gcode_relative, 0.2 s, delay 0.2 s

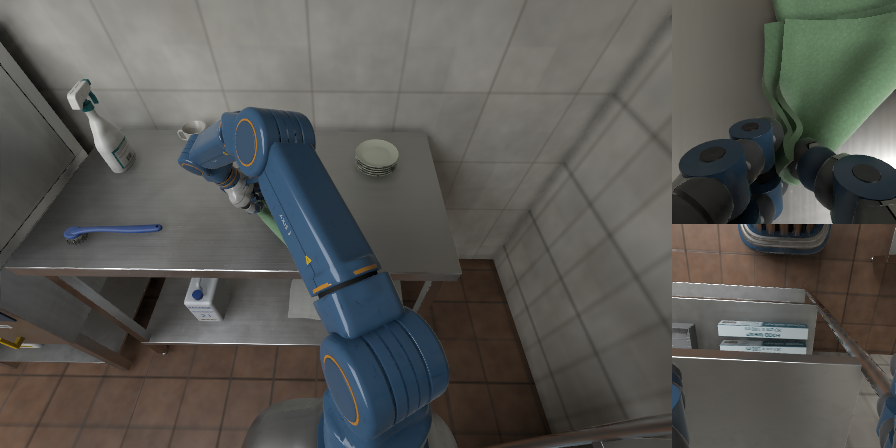R 378 11 1100, 0 0 -100, 0 100 0, 115, tips 0 -72 116, 15 70 117, -15 70 117. L -243 667 976, 39 21 -90, 5 -98 -21, 0, tips 0 12 117, 16 -10 120, -17 -8 120. Camera -21 75 1630, -1 62 -79, 100 1 0

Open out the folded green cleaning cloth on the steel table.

T1 G91 G1 X-0.3 Y0.0 Z0.1
T2 G91 G1 X-8.6 Y1.0 Z-8.8 A0.4 B-0.4 C-0.1 S0.1
